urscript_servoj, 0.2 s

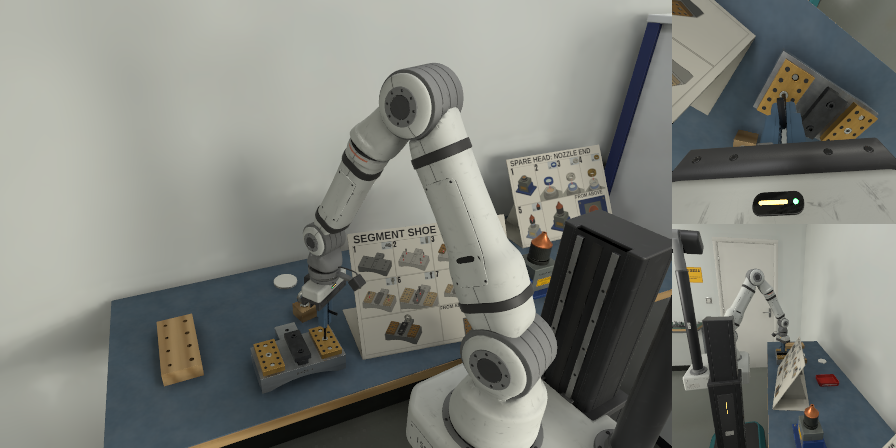R joints 73 24 128 0 27 167, 183 -391 116, 0 -1 -100, 87 50 0, 5. Torso joints 588. Base. Camera 543 343 806, -41 -78 -47, -88 47 0
servoj([1.2678, 0.4221, 2.2278, 0.0003, 0.4758, 2.9233])
rq_move(243)
set_torso([0.588])
set_base([0.000, 0.000, 0.0000])

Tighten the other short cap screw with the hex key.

servoj([1.2679, 0.4104, 2.2292, 0.0011, 0.4893, 2.8974])
rq_move(254)
set_base([0.000, 0.000, 0.0004])
